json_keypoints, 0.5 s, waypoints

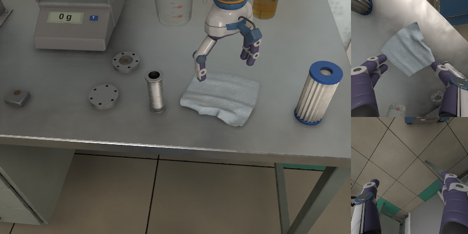R 659 -225 92, 0 0 -100, 0 100 0, 126, tips 0 -75 146, 12 74 147, -12 74 147. L 648 321 102, 1 -1 -100, -98 21 -1, 94, tips 0 56 146, 12 -55 147, -12 -56 147. Camera 252 -32 565, 38 52 -77, 78 -63 -4
{"right": {"points": [659.4, -225.0, 211.7, 658.9, -298.1, 91.7, 658.9, -152.0, 91.7], "thumb": [0.0, -74.9, 145.6], "index": [11.5, 73.6, 146.7], "middle": [-11.5, 73.6, 146.7]}, "left": {"points": [646.7, 322.3, 222.3, 592.4, 333.0, 101.5, 703.9, 308.8, 103.2], "thumb": [0.0, 55.8, 145.7], "index": [11.5, -55.2, 146.7], "middle": [-11.5, -55.6, 147.1]}}

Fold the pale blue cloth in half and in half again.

{"right": {"points": [659.3, -224.8, 211.5, 659.0, -297.8, 91.5, 659.0, -151.7, 91.5]}, "left": {"points": [642.9, 324.7, 213.7, 605.8, 318.0, 92.9, 685.3, 330.2, 94.6], "thumb": [0.0, 42.4, 145.7], "index": [11.5, -31.9, 146.7], "middle": [-11.5, -34.5, 147.1]}}
